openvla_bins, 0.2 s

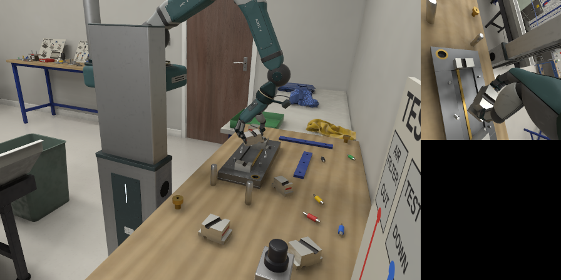R 156 -19 1073, 17 78 61, -97 24 -3, 50, tips 15 15 124, 22 79 125, 5 80 126. Base. Camera 490, 4 -93 -36

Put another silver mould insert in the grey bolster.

124 134 121 123 143 146 92 128 128 128 128 128 128 128 128 128 128 128 128
